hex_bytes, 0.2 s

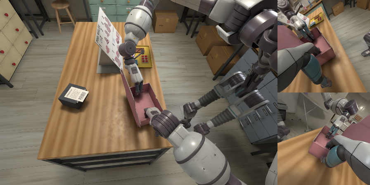R 31 720 526, 3 100 -9, 34 -9 -94, 12, tips 25 59 149, 31 92 157, 5 91 157. L 124 724 279, 4 99 -13, 30 -14 -94, 95, tips 21 0 153, 30 -115 155, 6 -117 154. Base. Camera 1574, 5 83 56, 100 -6 0

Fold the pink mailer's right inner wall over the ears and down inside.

8097F58077057E9806FF08008008008008008008008008008008008008008008002E38008008008008008007F67F2807800800800
